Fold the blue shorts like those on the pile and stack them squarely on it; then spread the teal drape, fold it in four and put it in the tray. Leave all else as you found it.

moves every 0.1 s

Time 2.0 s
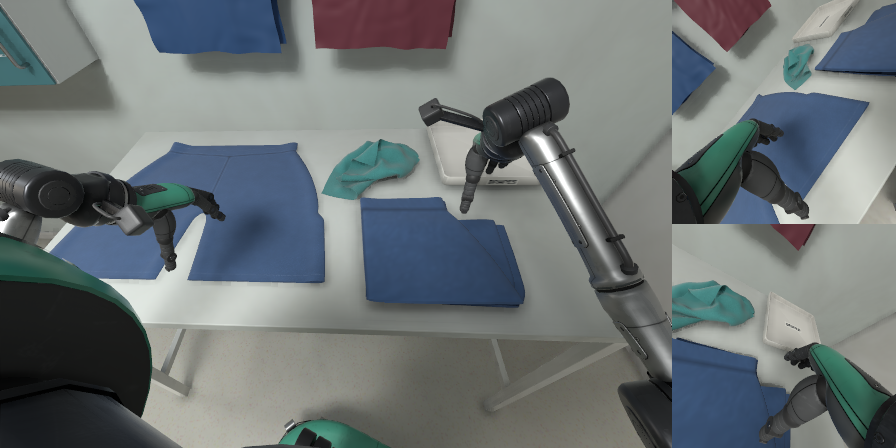C548 R556589352500600500541500591096t515488623i521606624m504606625r487607622l472604602e575576256 L435593328500600500458501409096t515512623i521394624m504394625r487393622l472396602e399582235 E525543

hold
B501504505
B505515518
B509529536
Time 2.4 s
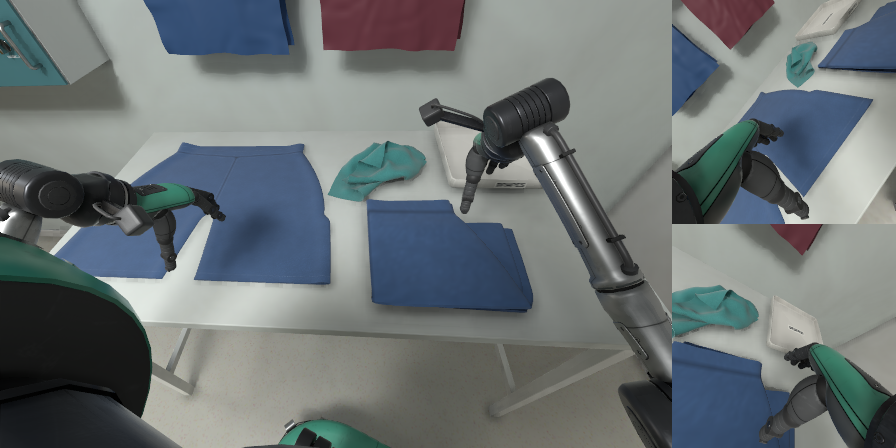C547 R556588352499600501541499591096t515488623i521606624m504606625r487607622l472604602e575576255 L435592328500600501458501409096t515512623i521394624m504394625r487393622l472396602e399582237 E525543

B512543552
B514553564
B515560570
B515560572
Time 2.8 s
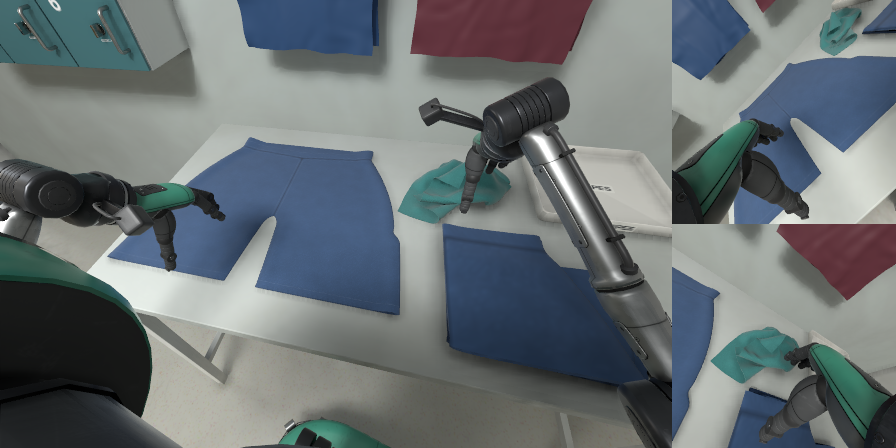C548 R556589351500600500541500591096t515488623i521606624m504606625r487607622l472604602e578576251 L435593328500600500458500409096t515512623i521394624m504394625r487393622l472396602e402582234 E525543

B514555567
B512546557
B509534541
B506519523
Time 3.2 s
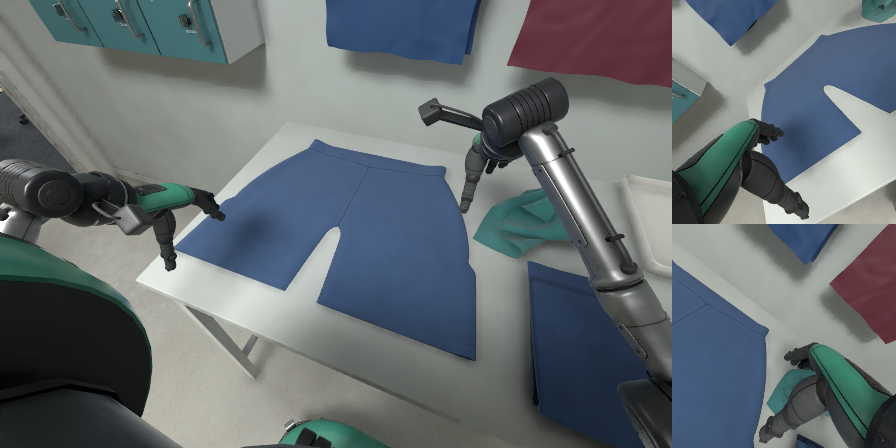C548 R557589351501600500541500591096t515488623i521606624m504606625r487607622l472604602e577576254 L436594327501600500458500409096t515512623i521394624m504394625r487393622l472396602e401582234 E525543

hold
hold
hold
hold
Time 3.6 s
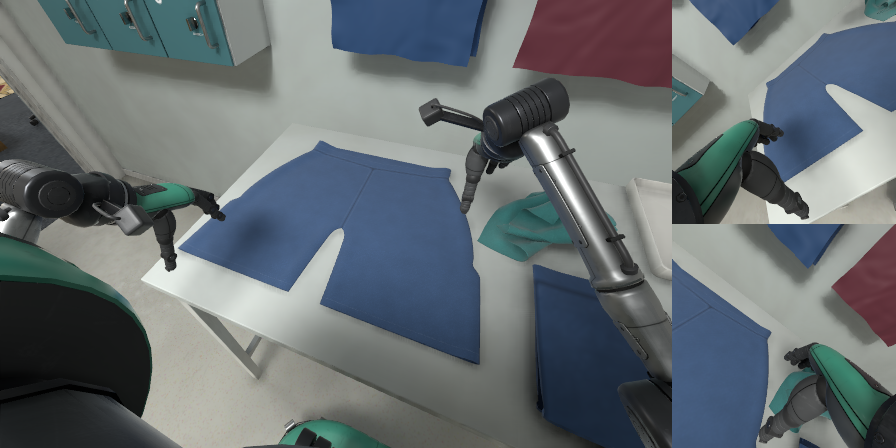C548 R556589352500600501541500591096t515488623i521606624m504606625r487607622l472604602e574576257 L435593328500600501458501409096t515512623i521394624m504394625r487393622l472396602e398582235 E525543

hold
hold
hold
hold
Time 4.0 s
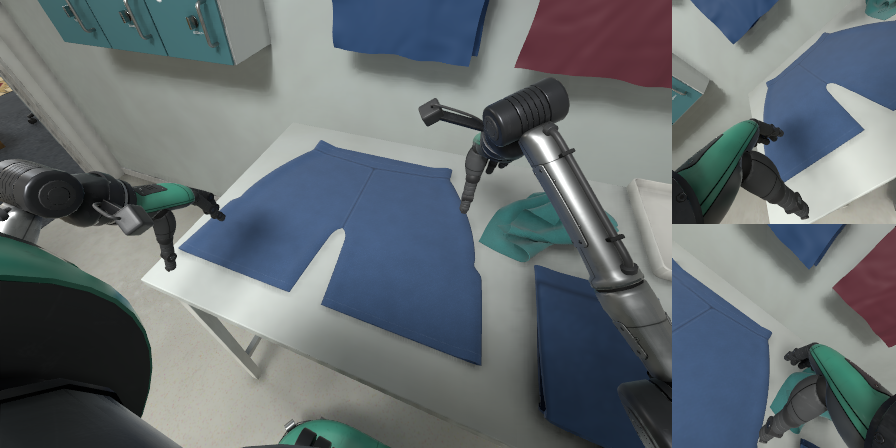C548 R556589351500600500541500591096t515488623i521606624m504606625r487607622l472604602e575576256 L435593328500600500458501409096t515512623i521394624m504394625r487393622l472396602e399582235 E525543

hold
hold
B500501501
B502507508
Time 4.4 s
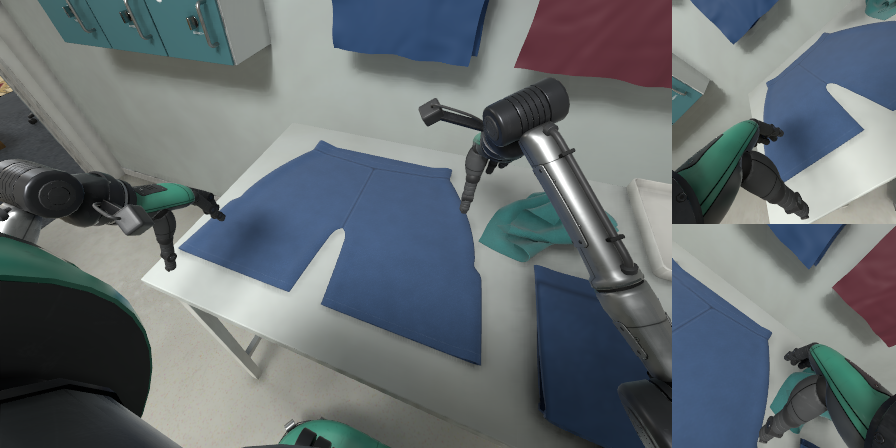C548 R556589352500600500541500591096t515488623i521606624m504606625r487607622l472604602e575576256 L435593328500600501458501409096t515512623i521394624m504394625r487393622l472396602e399582235 E525543

B505518522
B509531537
B512542551
B514552562
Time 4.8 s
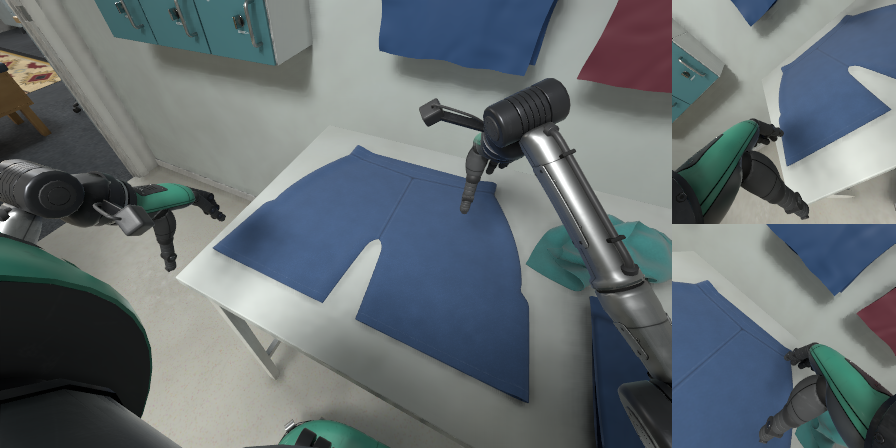C548 R556589352499600501541500591096t515488623i521606624m504606625r487607622l472604602e574576257 L435593328500600501458501409096t515512623i521394624m504394625r487393622l472396602e398582235 E525543

B515559571
B515564577
B515566580
B515565579
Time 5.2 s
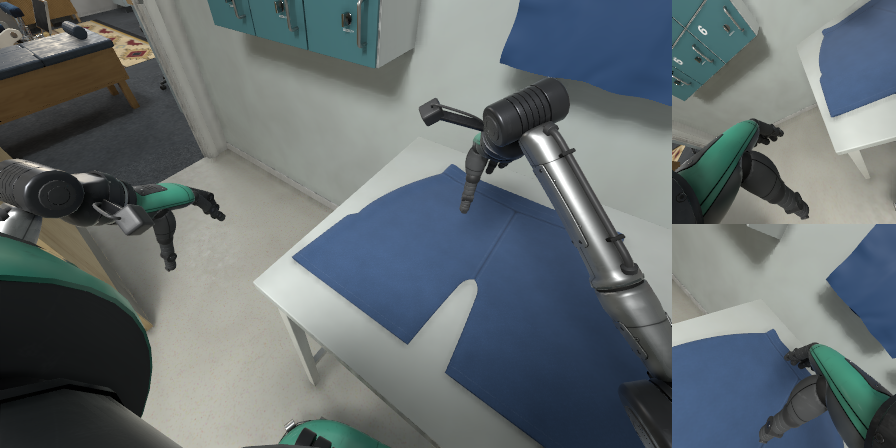C548 R556589351500600500541500591096t515488623i521606624m504606625r487607622l472604602e575576256 L435593328500600500458500409096t515512623i521394624m504394625r487393622l472396602e399582235 E525543

B515561574
B514555566
B512547556
B510536543
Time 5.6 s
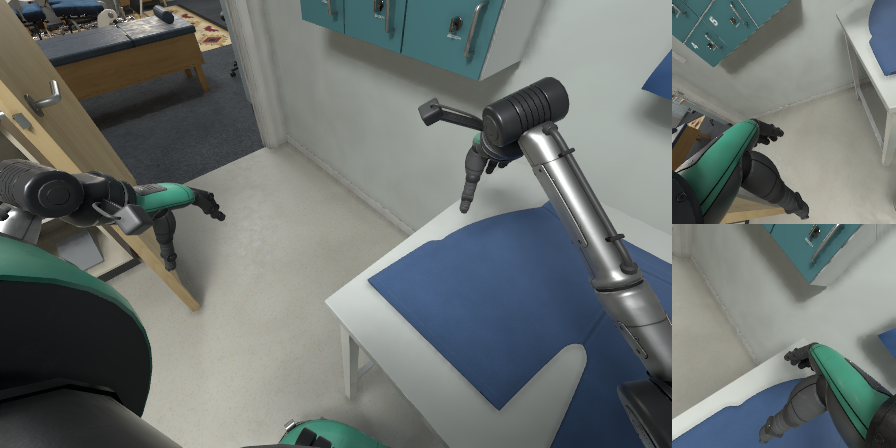C548 R556589351500600500541500591096t515488623i521606624m504606625r487607622l472604602e578576253 L435593328501600500458500409096t515512623i521394624m504394625r487393622l472396602e401582234 E525543

B507523528
B504510513
hold
hold
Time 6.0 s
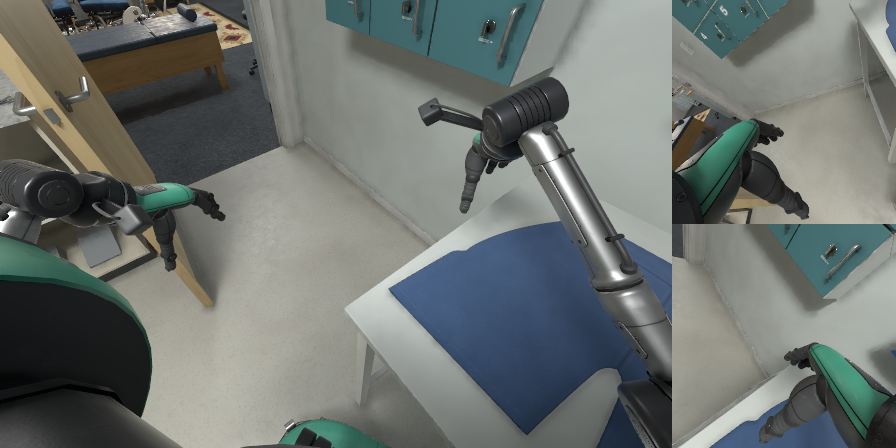C548 R556589352500600500541500591096t515488623i521606624m504606625r487607622l472604602e575576256 L435593328500600500458501409096t515512623i521394624m504394625r487393622l472396602e399582235 E525543

hold
hold
R498500501 L498501501
hold
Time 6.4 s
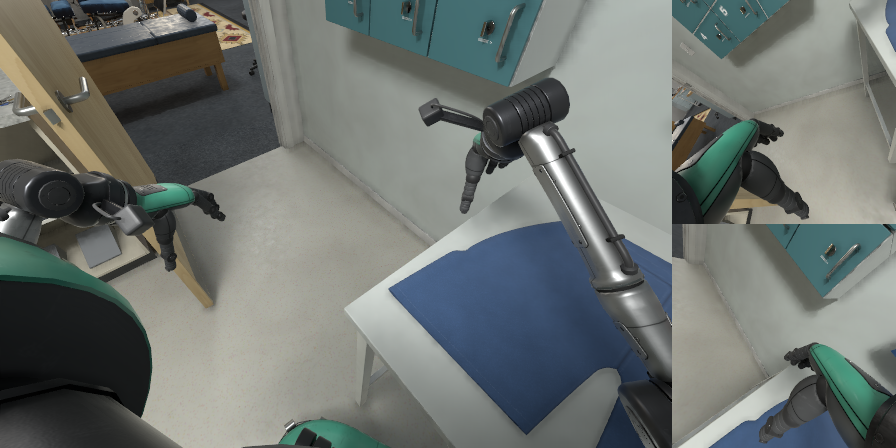C548 R556589351500600500541500591096t515488623i521606624m504606625r487607622l472604602e576576256 L435593328500600500458501409096t515512623i521394624m504394625r487393622l472396602e399582235 E525543

hold
E498500
E482502
E453506
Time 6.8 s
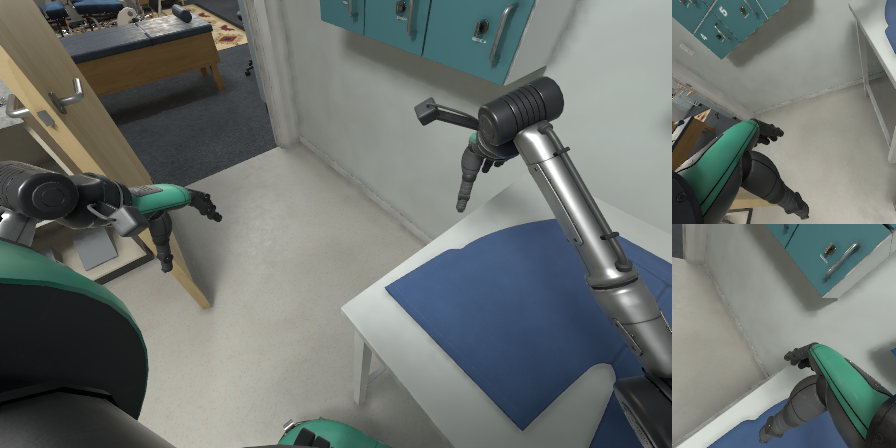C548 R555589352500600500540500592096t515488623i521606624m504606625r487607622l472604602e575576257 L434593327500600501459501409096t515512623i521394624m504394625r487393622l472396602e399582234 E524543

E416510
E386514
E370515
E372515
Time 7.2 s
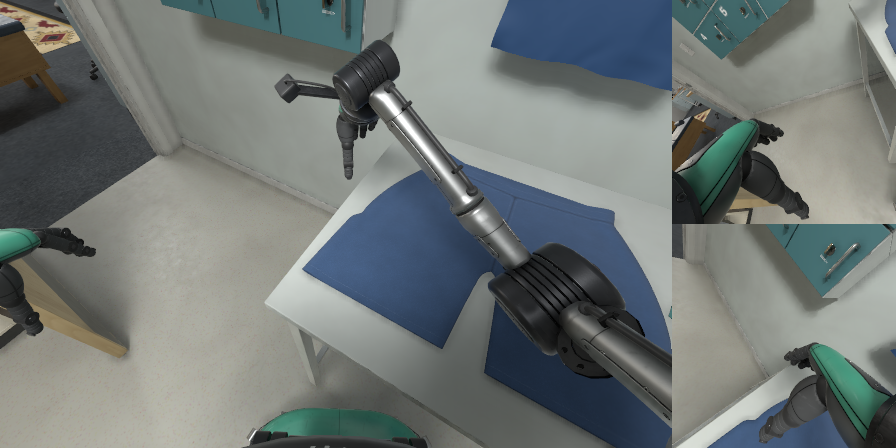C552 R495587365500600500496500600096t515488623i521606624m504606625r487607622l472604602e555575288 L397592289500600501504501400096t515512623i521394624m504394625r487393622l472396602e407581190 E498547

E393513
E428509
hold
hold
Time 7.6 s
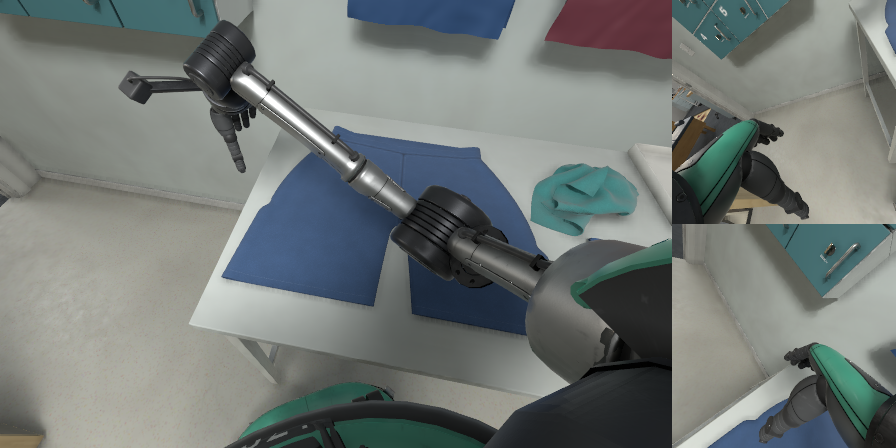C553 R455587358500600500467500594096t515488623i521606624m504606625r487607622l472604602e535574302 L384591257500600500533501406096t515512623i521394624m504394625r487393622l472396602e422580165 E481549

hold
hold
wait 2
R502500502500499500500t500501501i500499501m500498500r500498500l500499501 L504500504500503500500t500499500i500501500m500502500r500502500l500501501
R504500503500498500500t500507501i500493501m500493500r500493500l500495503e507496505 L508500508500506500500t500493501i500507501m500507500r500507500l500505503
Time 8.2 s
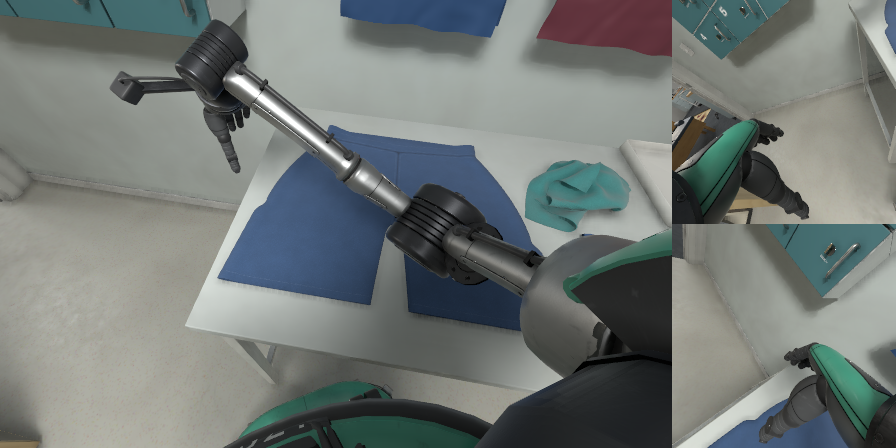C553 R453587357500600500465500594096t515488623i521605624m504606625r487606622l472604602e534574303 L384591255500600500533500406096t515512623i521395624m504394625r487394622l472396602e423580164 E480549

R507500506500497500500t500511501i500488501m500488500r500488500l500492504e512494508 L513499514500509500500t500489501i500512501m500512500r500512500l500508504
R509499508501496499500t500514501i500486501m500488500r500488500l500492504e514493509 L516499518500512500500t500485501i500514501m500512500r500512500l500508504
R510500510501495499500t500512500i500489500m500488500r500488500l501492504e515494509 L520500522500515500500t500488500i500511500m500512500r500512500l501508504
R511500511500495499500t500505500i500499500m500499500r500494500e515495508 L522500524500517500500t500492501i500503500m500502500r500506500
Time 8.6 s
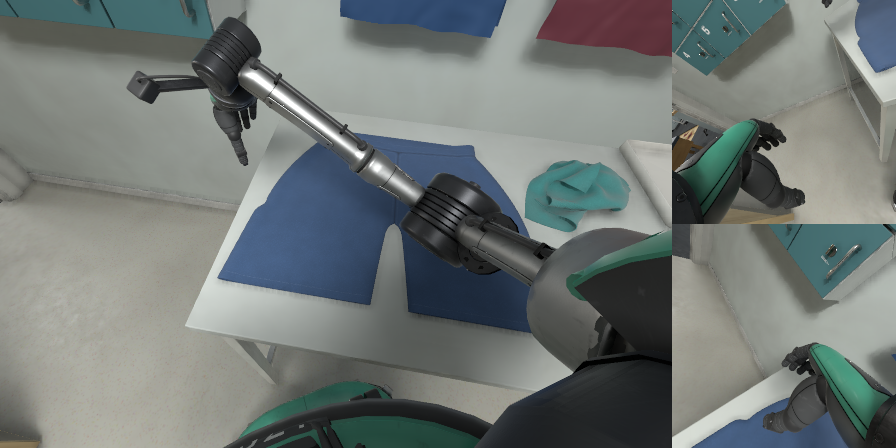C553 R456587360501600501460499591073t515503624i521590626m504592625r488592622l472595607e539572306 L390591262500600500518500402073t515497624i521410626m504408625r488408622l472405607e417579166 E480549

R512501511500494500500t500515500i500493500m500496500r500496500l501495502e513497505 L523500524500517499500t500498500i500500499m500501500r500501500l500499500
R513501511500494499500t500502500i500501500m500499500 L523500523501517499500t500496500i500501500m500501500r500502500l500501500
R513501511501494499500t500511500i500495500m500496500 L523500523501517500500t500486499i500508500m500505500l500501500
R514501512500495499500t500495500i500501500 L524501522501517500500t499500500i500502500m500502500r500502500
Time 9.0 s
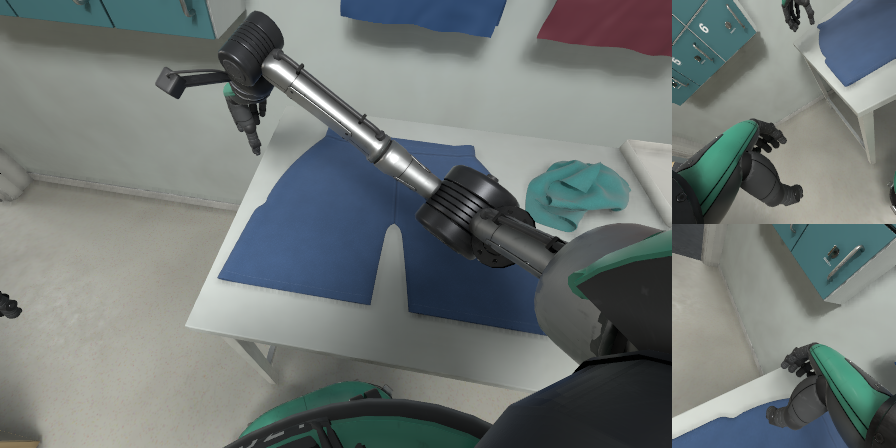C553 R461587365502600502452499588062t515511625i521587626m504589625r488588622l473590609e544571308 L399592271500600500494500400063t515490625i521413625m504411625r488412622l473411609e408577172 E480549

R513502512500495500500 L524500522501517500500t500504500m500502500l499499500
R514502513500495500500 L524501522500517499500i500497500
R514502512501494499500 L524500522500517499500
R514502512501494499500 L524500521501517499500
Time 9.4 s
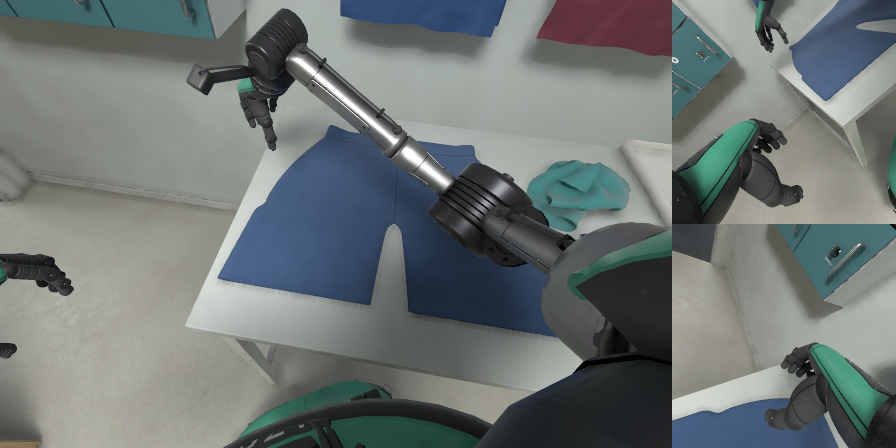C553 R466588370503600502446500584065t515507625i521587626m504588625r488588622l473590609e548570308 L409592280500600499471499404066t515493625i521413625m504413625r488412622l472410609e398574180 E480549

R514502513501494499500 L524501521501517500500
R514503512500494499500 L524501521501517500500
R515502513500495499500 L525501520501517499500
R515503513500495500500 L525501519501517499500
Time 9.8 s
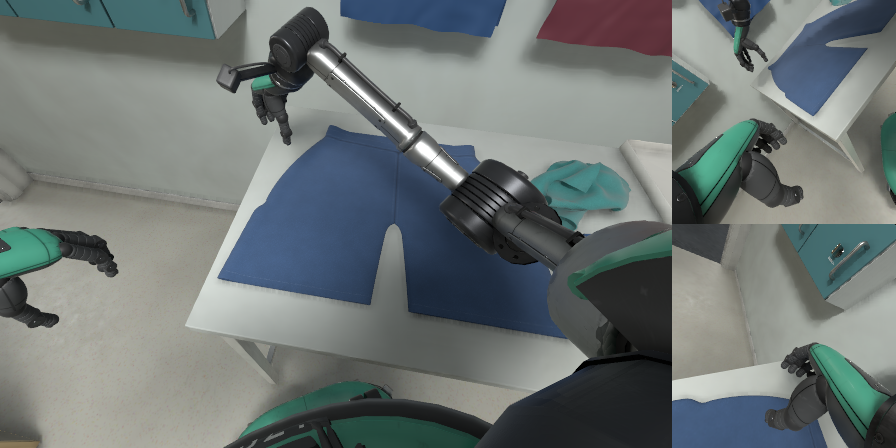C553 R471589374504600503440500580065t515507625i521587626m504588625r488588622l473590609e551569309 L417592287499600500452499412066t515494625i521412625m504413625r488412622l472410609e391570190 E480549

R515502513501495500500 L525501519501517499500
R515503513501494499500 L525500519501518499500
R515503513501494499500 L525501519501517499500
R516503514500494499500 L526501519501517499500
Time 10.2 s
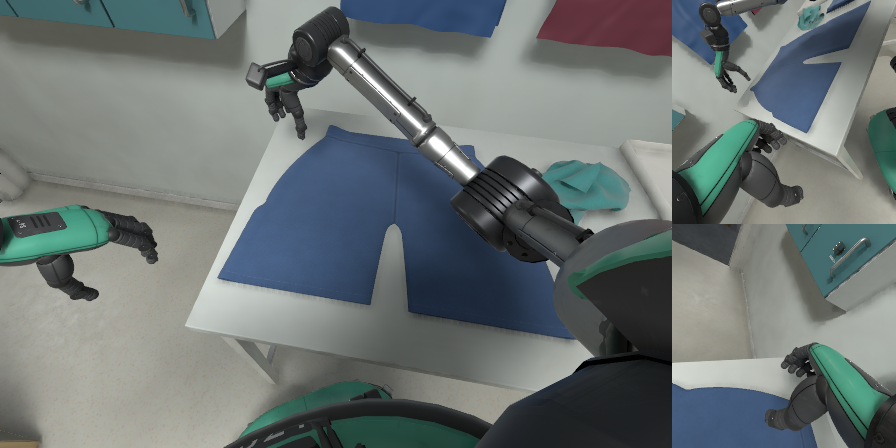C553 R478590380505600504433500574065t515507625i521587626m504588625r488588622l473590609e555568310 L428593296500600500430500429066t515494625i521412625m504413625r488412622l472410609e389573204 E480549

R516504513500495499500 L526502518500517500500
R516504514500495500500 L526502517500517500500
R518505515501494500500 L528503517501517500500
R520505517501494500500 L530504518501517499500
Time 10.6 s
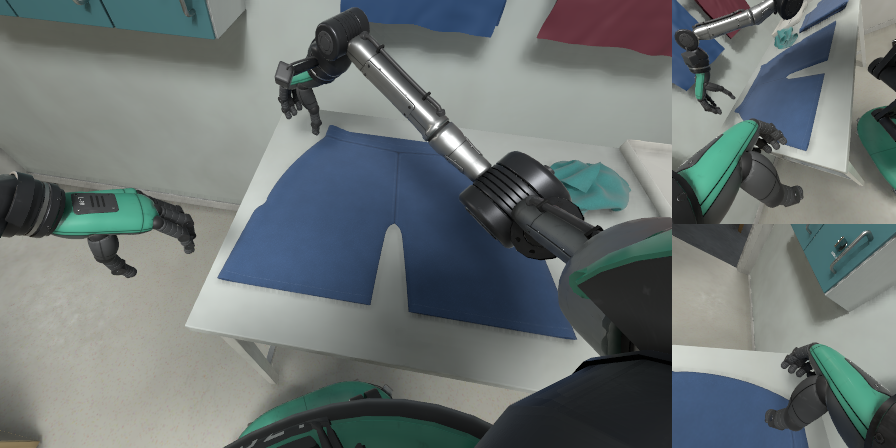C553 R483592385505600505428500570065t515507625i521587626m504588625r488588622l473590609e558567310 L437594302500600499417499445066t515494625i521412625m504413625r488412622l472410609e393576219 E480549

R521507518501494499500 L532505519500517499500
R522510519501494499500 L533507519500517500500
R523512519501494499500 L534509518501517500500
R523513518501494500500 L533510516501517500500
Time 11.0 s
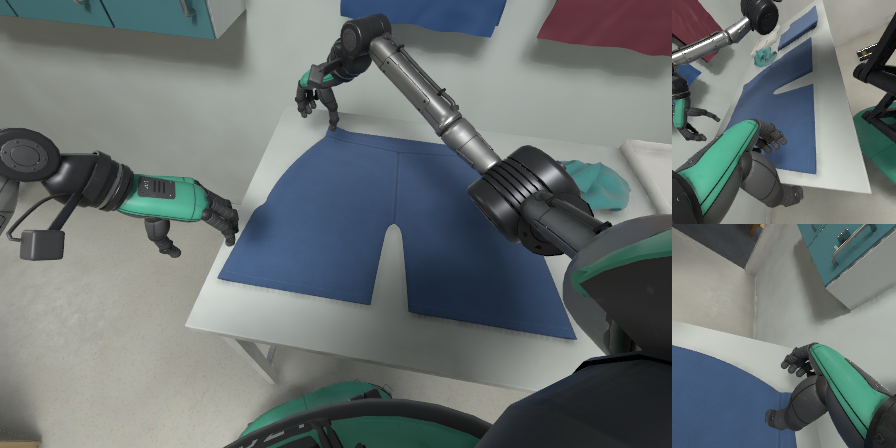C553 R492595393506600507423500563065t515507625i521587626m504588625r488588622l473590609e560565311 L449597310500600499406499466066t515494625i521412625m504413625r488412622l472410609e400579234 E480549

R520514516501494500500 L529512514501517499500
R517517514501494500500 L525514512501517499500
R513519511501494499500 L519516509500517499500
R509521508501495499500 L514518506500516500500
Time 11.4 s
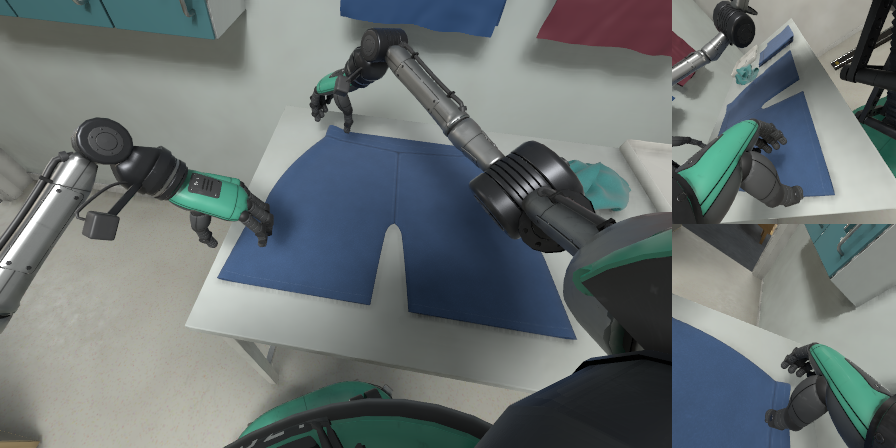C553 R500603400505600508417500556065t515507625i521587626m504588625r488588622l473590609e559564312 L461603316500600500400500493066t515494625i521412625m504413625r488412622l472410609e407579244 E480549

R505525504501496499500 L507523503501511500500
R502528501500498500500 L502528501501505500500
R501527499 L500528499
R500522499 L500523500
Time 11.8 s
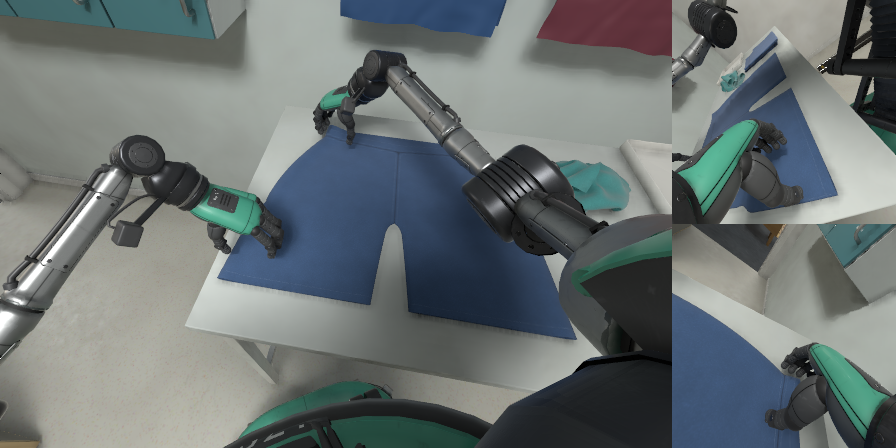C553 R501613401505599508415500553065t515507625i521587626m504588625r488588622l473590609e557566311 L463613317500600500400500503066t515494625i521412625m504413625r488412622l472410609e410581245 E480549

R500513499 L500514500
hold
hold
hold
hold
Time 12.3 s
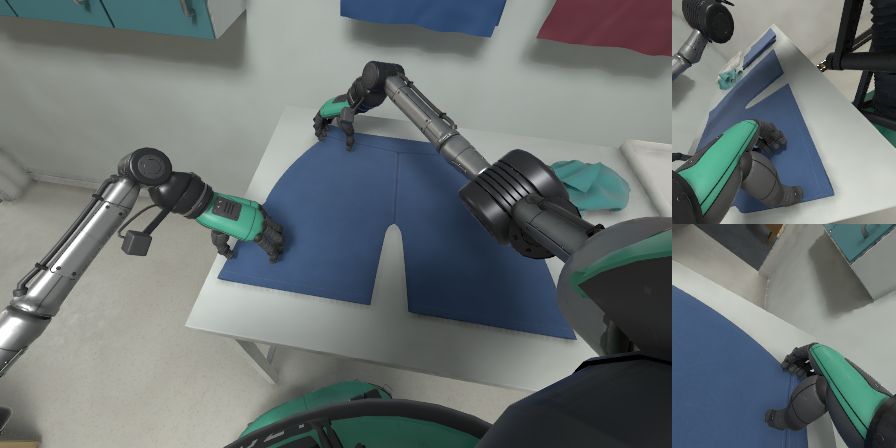C553 R501616401505599509415500553065t515507625i521587626m504588625r488588622l473590609e557567311 L463617317500600500400500503066t515494625i521412625m504413625r488412622l472410609e410581244 E480549

hold
R499499500 L499499499
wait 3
L500500500
R500501500 L500501500
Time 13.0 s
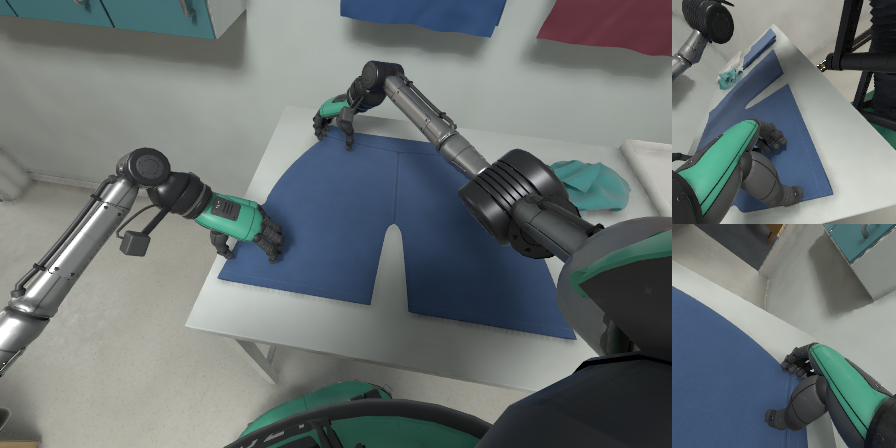C553 R501616401505599509415500553065t515507625i521587626m504588625r488588622l473590609e557567311 L463617317500600500400500503066t515494625i521412625m504413625r488412622l472410609e410581244 E480549

R500502500 L500502500
R500503500 L500502500
R500503500 L500502500
R500503500 L501502500
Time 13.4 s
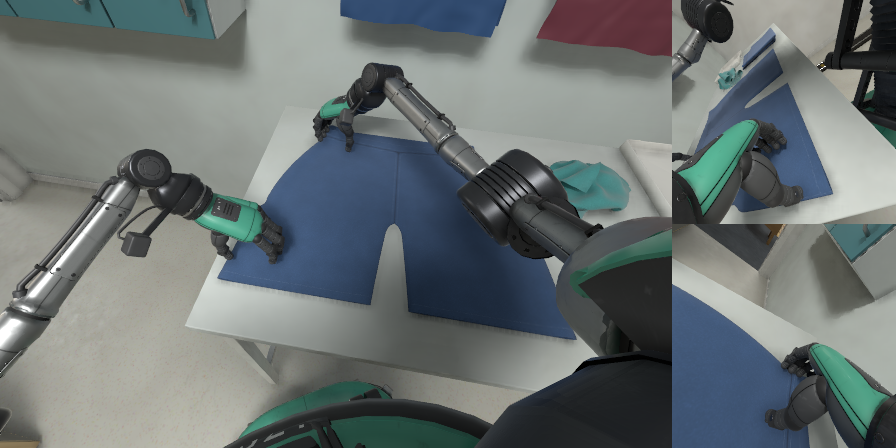C553 R501617401505599509415500553065t515507625i521587626m504588625r488588622l473590609e556567311 L463618317500600500400500503066t515494625i521412625m504413625r488412622l472410609e410582244 E480549

R501503500 L501503499
R501503500 L500502499
R500503500 L499502500
R500503500 L500502500
